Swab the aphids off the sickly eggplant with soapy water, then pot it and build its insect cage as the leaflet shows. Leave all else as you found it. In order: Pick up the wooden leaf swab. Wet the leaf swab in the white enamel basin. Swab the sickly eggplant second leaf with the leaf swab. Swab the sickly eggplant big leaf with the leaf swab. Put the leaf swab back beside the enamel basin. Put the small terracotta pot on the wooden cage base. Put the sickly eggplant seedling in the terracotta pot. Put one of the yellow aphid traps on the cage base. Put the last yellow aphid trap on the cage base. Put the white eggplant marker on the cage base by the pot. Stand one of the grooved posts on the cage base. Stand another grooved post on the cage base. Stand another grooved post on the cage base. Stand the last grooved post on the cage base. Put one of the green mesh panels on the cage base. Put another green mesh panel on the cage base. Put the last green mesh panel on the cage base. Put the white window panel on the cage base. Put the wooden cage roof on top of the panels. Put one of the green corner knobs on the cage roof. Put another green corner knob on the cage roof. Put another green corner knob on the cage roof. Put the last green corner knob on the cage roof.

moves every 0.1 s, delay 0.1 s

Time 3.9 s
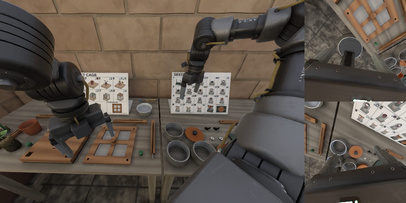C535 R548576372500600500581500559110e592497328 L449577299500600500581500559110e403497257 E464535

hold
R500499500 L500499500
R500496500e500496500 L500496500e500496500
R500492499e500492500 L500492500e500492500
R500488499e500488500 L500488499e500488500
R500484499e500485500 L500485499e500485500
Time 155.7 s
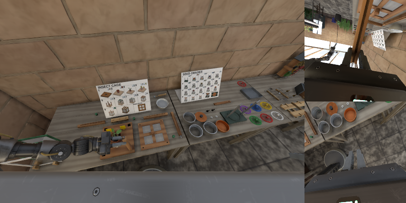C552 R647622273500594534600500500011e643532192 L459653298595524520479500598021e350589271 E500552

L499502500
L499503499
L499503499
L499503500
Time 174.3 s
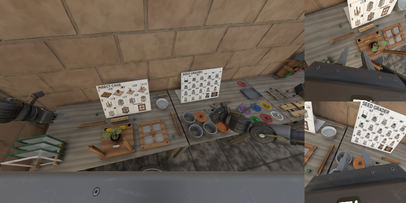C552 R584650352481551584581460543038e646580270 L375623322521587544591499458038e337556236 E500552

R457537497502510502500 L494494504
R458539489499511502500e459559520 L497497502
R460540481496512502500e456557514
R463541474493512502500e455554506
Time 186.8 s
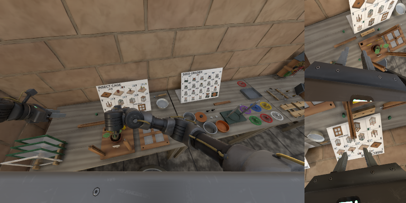C552 R450630338485571569402500480048e531617299 L373621323521587545591500458038e337556235 E500552

R499492500
hold
hold
hold
B502500505
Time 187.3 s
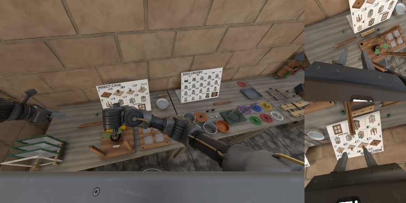C552 R450629338486571569402500480048e530617299 L373621323521587545591500458038e337556235 E500552

B509500516
B518501532
R499501501 L499501501 B527501548
L498502502 B533502560
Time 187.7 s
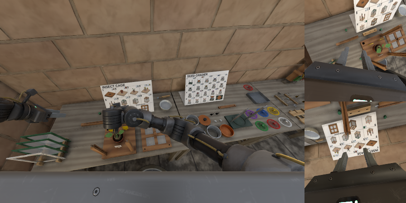C552 R449629339485571569402500480048e529617300 L373621324521587545591500458038e336556236 E500552

R498501502 B538502569
R498500500 L498501499 B541503574
B541503573
B538503569
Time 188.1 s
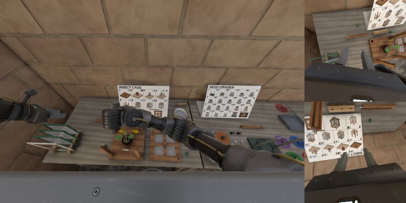C552 R449629338486571569402500480048e531617296 L373621323521587545591500458038e337556236 E500552

B533502559
L501499500 B527501547
R502499499 B520501534
B511501519
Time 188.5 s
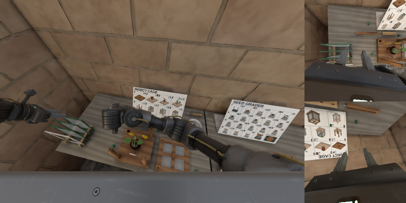C552 R449629338486571569402500480048e530617299 L373622323521587545591500457038e337556234 E500552

L502499499 B503500511
R502499498 L503498499501500500500 B500500519
L501499498 B499500537
R499499498 B500500554
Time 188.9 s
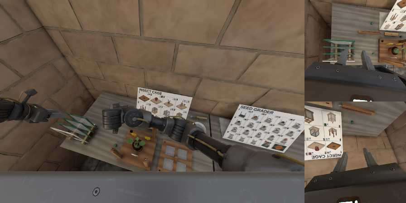C552 R449629338485571569402499480048e529617299 L373621323521586546591500457038e336556235 E500552

L497501498 B500500563
B500500564
B500500557
B500500544
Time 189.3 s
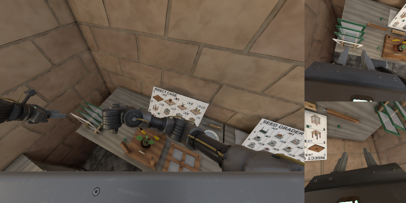C552 R450629338486571569402500480048e530617299 L373622323522586546591500457038e338557234 E500552

B500500527
R503500502 L503499502
L502500503
hold
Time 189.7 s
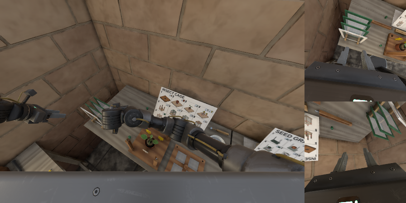C552 R449629338486571569402500480048e530617299 L373621323522586546591500457038e337556235 E500552

R501500500
hold
hold
hold
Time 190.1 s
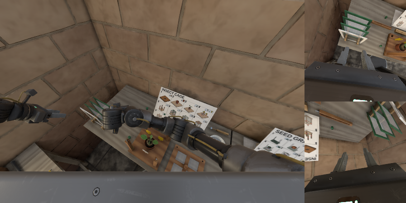C552 R450629338486571569402500480048e530617300 L373621324521586546591500458038e337556235 E500552

hold
hold
R500501501500501501500
R501504503499502503500
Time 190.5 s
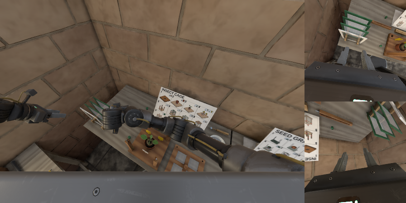C552 R450629338486571569402499480048e530617299 L373621323521586546591500458038e337556235 E500552

R502509506497505507500
R503515510495508511500
R504521513493511516500
R506526516491514519500
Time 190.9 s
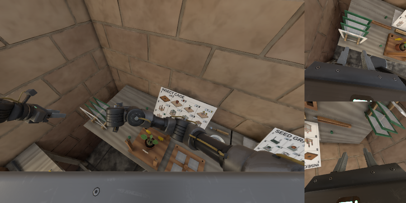C552 R451636343481573565402480494048e534619299 L373621323521586546591500458038e337556235 E500552

R508531518489516522500e516511495
R510534518488519525500e518510496
R513539518485522527500e522511495
R517541518483524528500e525512493
